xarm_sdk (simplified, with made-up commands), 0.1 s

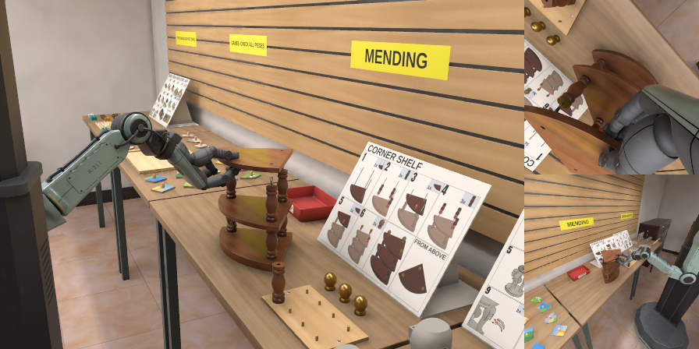R 332 -471 250, 37 -93 8, 3 -7 -100, 5, tips 19 43 148, 31 67 150, 9 68 149, -14 52 68. Base. Camera -853 -311 576, 94 -18 -29, -19 -98 0
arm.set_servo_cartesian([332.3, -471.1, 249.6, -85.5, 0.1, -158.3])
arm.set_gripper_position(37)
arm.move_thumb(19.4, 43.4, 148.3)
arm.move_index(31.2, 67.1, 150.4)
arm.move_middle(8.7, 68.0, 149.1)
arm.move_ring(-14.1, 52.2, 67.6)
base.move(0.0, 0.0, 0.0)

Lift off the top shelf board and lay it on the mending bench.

arm.set_servo_cartesian([343.1, -463.1, 257.5, -85.3, 0.1, -158.3])
arm.set_gripper_position(0)
arm.move_thumb(27.3, 93.9, 119.5)
arm.move_index(24.6, 38.6, 136.3)
arm.move_middle(6.0, 45.0, 135.6)
arm.move_ring(-14.2, 52.3, 67.6)
